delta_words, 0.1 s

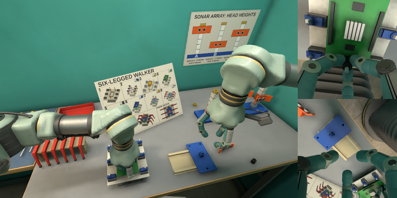R 206 380 290, 0 100 0, -84 0 -54, 33, tips 0 -25 146, 21 13 146, -22 12 147. L -76 514 256, -1 100 0, 61 1 79, 10, tips 0 13 146, 11 -6 146, -12 -6 146. Base. Head -13 38. Camera 606, 0 62 79, 100 0 0

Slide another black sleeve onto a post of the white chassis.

R right 24 down 1 away 5 close 10t500503500i497498499m504498499 L left 1 up 2 open 1t500501500i501499500m498499500 B500500500 E500500
